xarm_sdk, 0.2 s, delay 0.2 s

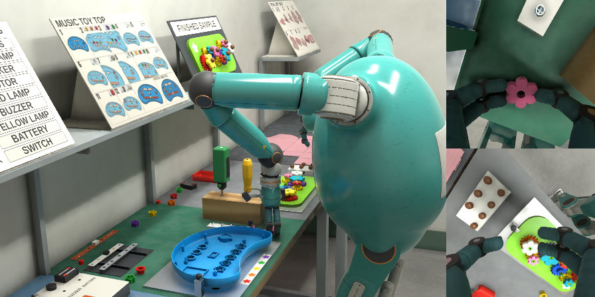R 282 -359 122, 0 0 -100, -77 64 0, 43, tips 0 -31 130, 12 29 131, -12 30 131. L 234 159 -2, 0 0 -100, 49 -87 0, 34, tips 0 26 128, 12 -24 129, -12 -25 129. Base. Camera -385 1658 677, 44 -86 -25, -89 -45 -3
right.set_servo_cartesian([281.8, -359.1, 122.0, 180.0, -0.2, -129.6])
right.set_gripper_position(293)
right.move_thumb(0.0, -31.0, 129.8)
right.move_index(11.5, 29.5, 130.9)
right.move_middle(-11.5, 29.6, 130.6)
left.set_servo_cartesian([234.1, 158.7, -1.8, -179.9, -0.1, 29.2])
left.set_gripper_position(227)
left.move_thumb(0.0, 26.1, 128.4)
left.move_index(11.5, -24.5, 129.4)
left.move_middle(-11.5, -24.7, 129.4)
base.move(0.0, 0.0, 0.0)

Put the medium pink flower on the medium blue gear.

right.set_servo_cartesian([282.2, -359.2, 121.7, 180.0, -0.2, -129.6])
right.set_gripper_position(295)
right.move_thumb(0.0, -30.8, 129.3)
right.move_index(11.5, 28.9, 130.8)
right.move_middle(-11.5, 29.3, 130.6)
left.set_servo_cartesian([224.1, 139.3, 11.7, -179.9, 0.0, 24.2])
left.set_gripper_position(127)
left.move_thumb(0.0, 21.7, 127.4)
left.move_index(11.5, -20.1, 128.6)
left.move_middle(-11.5, -21.1, 128.6)
